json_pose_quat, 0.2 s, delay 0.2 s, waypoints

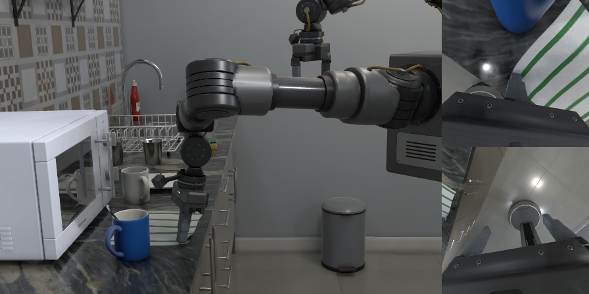R 454 52 321, 0 0 -100, 0 -100 0, 110. L 431 543 15, 7 20 -98, 95 -32 0, 0. Camera -552 1252 482, 74 -63 -21, -65 -76 -3
{"right": {"position": [0.454, 0.052, 0.321], "rotation": [0.000, 1.000, 0.000, 0.000], "gripper": 0.110}, "left": {"position": [0.431, 0.543, 0.015], "rotation": [0.062, -0.808, -0.579, -0.085], "gripper": 0.000}}

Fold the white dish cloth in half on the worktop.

{"right": {"position": [0.454, 0.053, 0.321]}, "left": {"position": [0.437, 0.541, 0.029], "rotation": [0.063, -0.808, -0.579, -0.084], "gripper": 0.001}}
